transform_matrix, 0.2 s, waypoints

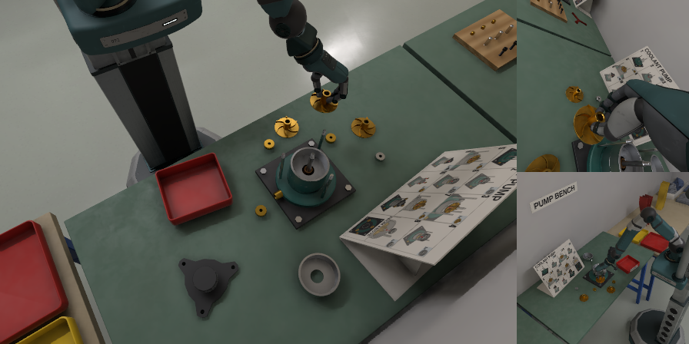R 437 383 175, 0 -1 -100, 72 70 0, 13, tips 15 33 124, 21 64 126, 4 59 123. Base. Camera 841 -34 837, -39 22 -89, 48 88 0
matrix: -0.698 0.716 0.003 0.437 0.716 0.698 -0.006 0.383 -0.006 -0.002 -1.000 0.175; gripper: 0.013; thumb: 0.015 0.033 0.124; index: 0.021 0.064 0.126; middle: 0.004 0.059 0.123
base: 0.000 0.000 0.000

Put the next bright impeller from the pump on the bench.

matrix: -0.737 0.676 -0.004 0.413 0.676 0.737 0.000 0.410 0.003 -0.003 -1.000 0.134; gripper: 0.000; thumb: 0.018 0.051 0.118; index: 0.020 0.049 0.120; middle: 0.004 0.057 0.123
base: 0.000 0.000 -0.001
